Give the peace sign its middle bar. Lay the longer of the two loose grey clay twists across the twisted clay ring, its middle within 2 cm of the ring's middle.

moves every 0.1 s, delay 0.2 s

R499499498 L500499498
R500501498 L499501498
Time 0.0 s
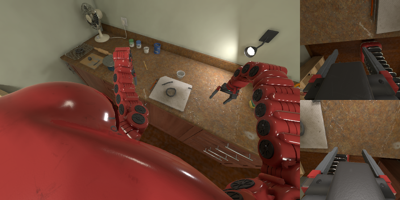C560 R613657340500600500587500451080e598575294 L458668389500600500587500451080e461605341

R500507498e500510502 L499507498e502509502
R500516498e500519502 L500516499e502518502
R499526499e500528502 L500526499e502528502
R499534499e500534503 L500534499e501534501
R499535499e500535503 L500535499e501535501
R500534499e500535503 L500534498e501534501
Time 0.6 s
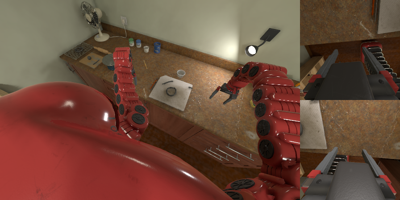C560 R613657340500600500587500451080e598576294 L458668390500600500587500451080e461607341

R500531499e500533502 L500532498e501533501
R500529499e500532502 L500530498e501531501
R500527498e500530502 L500527498e502529502
R499526499e500529502 L500526498e502528502
R499522498e500527501 L500522498e502526502
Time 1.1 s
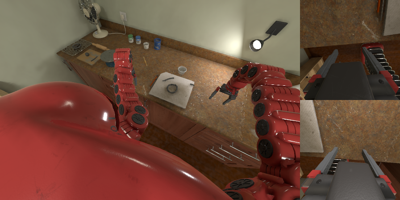C560 R613659340500600500587500451080e598577294 L458670390500600500587500451080e461608341

R499514499e500520501 L500515499e502520502
hold
L499502499
R500500498
hold
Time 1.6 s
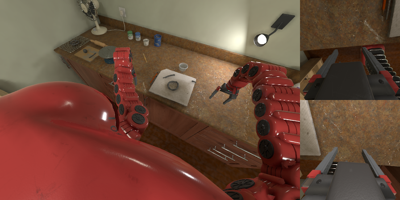C560 R613656340500600500587500451080e598574294 L458668389500600500587500451080e461605341

hold
hold
L513498506502503499460
L527498514504506497460e510504508
L546497525507511495460
L560496532509514493460
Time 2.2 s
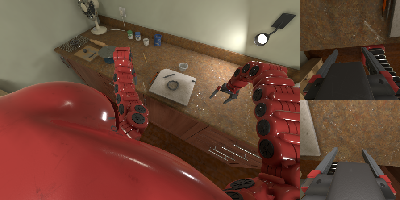C560 R613656340500600500587500451080e598574294 L460668391501600501586500450079e462606342

L570495535510517491461e536498515
L576494535511518491500e547491514
L579494532511519491500e547491511
L581495529512519491500e544494509
L582494525512519491500
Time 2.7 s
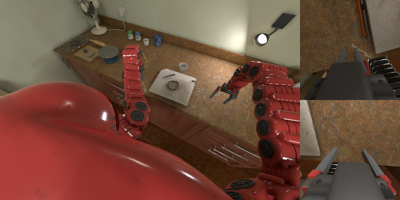C560 R613657340500600500587500451080e598574294 L484667404512599511575499433025e475605347

L583495522513519490500
L584494520513520490500
L584493517513520490500
L581493513513520490500
L575493509512518490500
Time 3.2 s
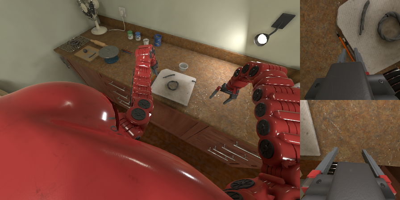C560 R613657340500600500587500451080e598574294 L515666413527594520556502417025e488604350

L562495504510516491500
L549496502508512493500
L530497500506508495500
L516498500
hold
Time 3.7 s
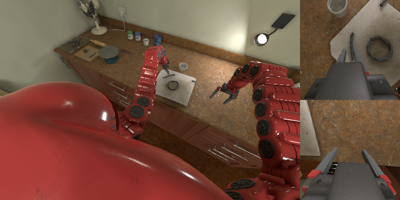C560 R613657340500600500587500451080e598574294 L537664416540588525539508408025e496605351

L502499499
hold
hold
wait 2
L499498498
hold
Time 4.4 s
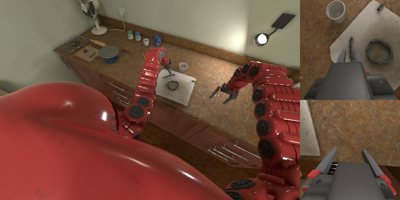C560 R613657340500600500587500451080e598574294 L539664416542587526538509408025e496607350

L499498498
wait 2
L499511500500501500500
L499522502500503501500
L498531502
L498530501499503501500
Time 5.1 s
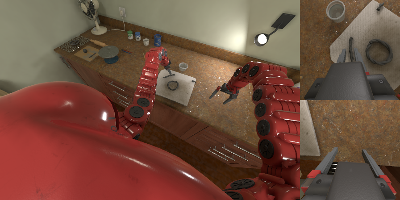C560 R613657340500600500587500451080e598575294 L539665416542587526537509408025e496607351

L499524500500502500500
L499516500500502500500
L499509499
hold
hold
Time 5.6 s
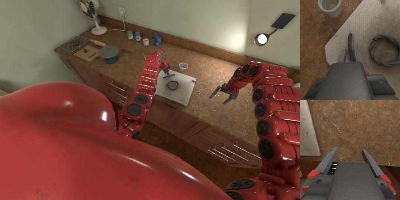C560 R613657340500600500587500451080e598574294 L539675417542588523534508406025e496608353

L499499498500500500497
L499499498500500500509
hold
L499499499500500500497
hold
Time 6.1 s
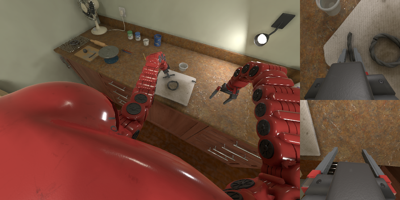C560 R613657340500600500587500451080e598575294 L539676417542588523533509406024e496608353

L499498499500500500497
hold
L499499499500500500497
hold
L499499498500500500497
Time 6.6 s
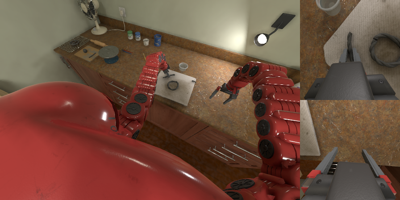C560 R613657340500600500587500451080e598575294 L539676417542588523533509406014e496607353

hold
hold
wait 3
L500491497
L501482493500499499500
L504473484
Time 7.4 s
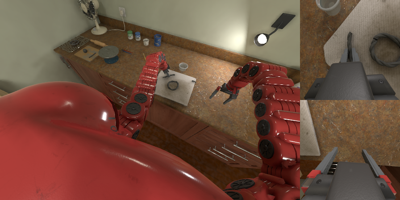C560 R613657340500600500587500451080e598574294 L539676417542588523533509406012e496607353

L507469473
L510472459499500499500
L512478448
L514489441498500499500
L515497439
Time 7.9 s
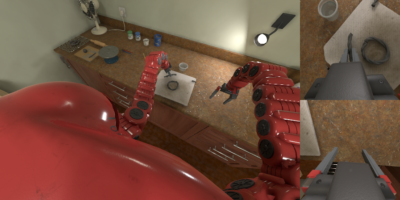C560 R613657340500600500587500451080e598575294 L541666407542587524535509407012e493615346

L514506446
L511511457498501498500
L507512472
L504507485
hold
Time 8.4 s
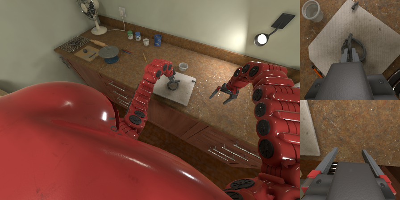C560 R613657340500600500587500451080e598575294 L546668389543587523535508407012e488625337

hold
hold
hold
L499506499499500500500
L498512499
L498515499499501501500
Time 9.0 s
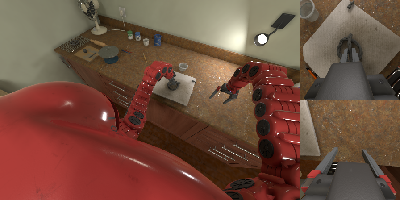C560 R613657340500600500587500451080e598575294 L546669388544587522535506406012e488626336

L498513499
hold
hold
hold
hold
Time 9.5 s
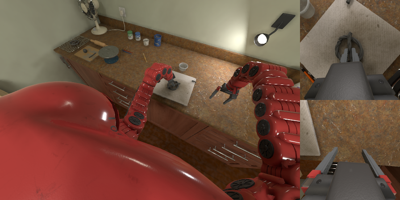C560 R613657340500600500587500451080e598575294 L546673388543588521534505406012e488628335

hold
L500499499500500500510
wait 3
L500493500
L500483501501499499500
L502468503
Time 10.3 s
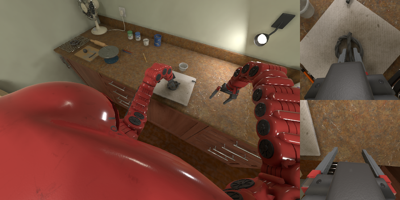C560 R613657340500600500587500451080e598575294 L546674388543588521534506406022e488628335

L504453506
L506446509
L507447512
L506457511
L504474506
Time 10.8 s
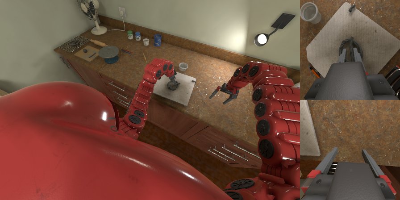C560 R613657340500600500587500451080e598575294 L547663389544587522534506406022e489622338

hold
hold
hold
hold
hold
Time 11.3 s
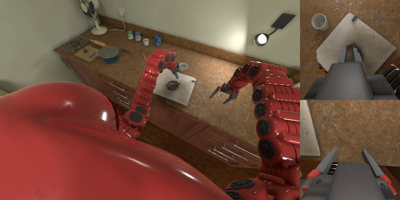C560 R613657340500600500587500451080e598575294 L549652392544587522534506406022e493614341

hold
hold
L499498499
hold
hold
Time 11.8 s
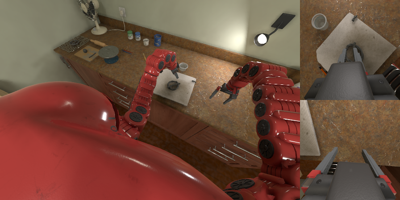C560 R613657340500600500587500451080e598575294 L549652392543587522534506406022e493614341

hold
hold
hold
hold
hold
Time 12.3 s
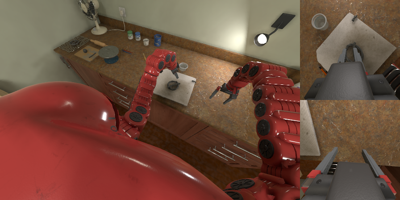C560 R613657340500600500587500451080e598575294 L549652392544587522534506406022e493614341

done
